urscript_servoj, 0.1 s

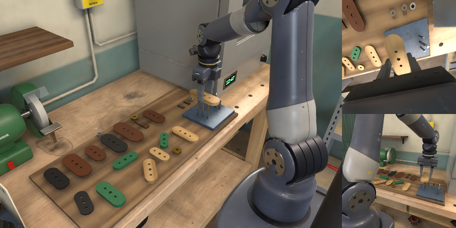R joints 25 25 92 0 62 -26, 433 -177 1007, 0 0 -100, 0 -100 0, 45. Torso joints 516. Base. Camera -35 562 1536, 53 -62 -58, -76 -65 0
servoj([0.4441, 0.4399, 1.6129, 0.0028, 1.0856, -0.4487])
rq_move(150)
set_torso([0.516])
set_base([0.000, 0.000, 0.0000])

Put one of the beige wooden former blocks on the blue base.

servoj([0.4444, 0.4545, 1.6250, 0.0026, 1.0622, -0.4489])
rq_move(172)
set_base([0.000, 0.000, 0.0005])
